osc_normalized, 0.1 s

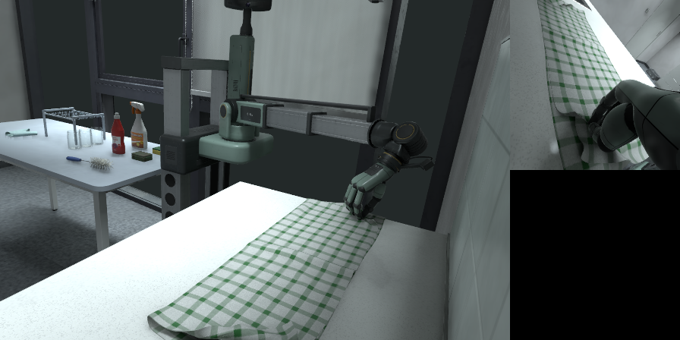R 738 -481 924, -2 -2 -100, -67 -74 2, 0, tips 18 51 117, 21 61 124, 4 57 122, -12 61 122. Camera 869 -1353 1292, -45 84 -30, 87 49 7

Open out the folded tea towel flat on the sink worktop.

[0.000, 0.001, 0.005, 0.000, 0.000, 0.000, 1.00, 0.000, 0.000, 0.000, -0.002, -0.006, -0.002, 0.000, 0.000, 0.000, 0.000, 0.000, 0.000]
